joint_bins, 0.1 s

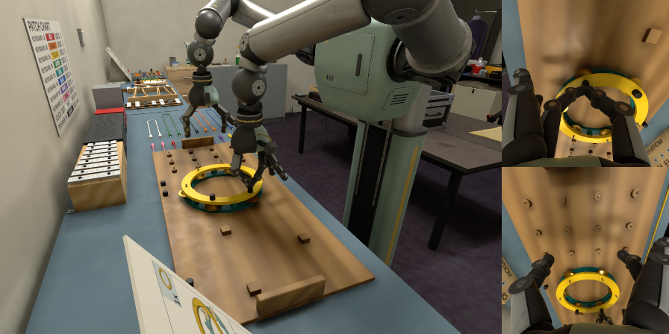R joints 122 35 -121 110 -71 21 -14, 507 -192 937, 0 0 -100, -100 9 0, 100, tips 0 -60 145, 23 100 131, 0 58 147, -23 103 129. L joints 114 24 -116 109 -69 15 -6, 491 107 893, -1 1 -100, 100 3 -1, 0, tips 0 7 143, 23 -87 141, 0 -4 146, -23 -78 145. Torso joints 659. Base. Camera 769 685 1239, -39 -81 -43, -90 44 0

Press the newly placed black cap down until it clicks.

128 128 128 128 128 128 128 203 128 128 128 128 128 128 128 128 128 128 128 128 128 128 128 128 128 128 128 0 128 128 128 128 128 128 128 128 128 128 128 128 128 128 128 128
